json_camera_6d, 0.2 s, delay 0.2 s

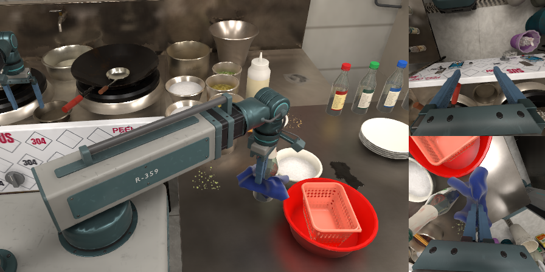R 151 115 918, -1 78 62, -57 51 -65, 3. L -630 -110 1202, 0 78 62, -100 6 -8, 80. Camera 863, 0 -78 -63
{"right": {"position": [0.151, 0.115, 0.918], "rotation": [0.821, 0.359, -0.444, -0.571, 0.508, -0.645], "gripper": 0.003}, "left": {"position": [-0.630, -0.110, 1.202], "rotation": [0.099, 0.621, -0.777, -0.995, 0.063, -0.076], "gripper": 0.080}}

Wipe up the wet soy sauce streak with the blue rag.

{"right": {"position": [0.194, 0.117, 0.913], "rotation": [0.698, 0.474, -0.536, -0.716, 0.450, -0.534], "gripper": 0.006}, "left": {"position": [-0.630, -0.110, 1.202], "rotation": [0.099, 0.622, -0.777, -0.995, 0.064, -0.075], "gripper": 0.080}}
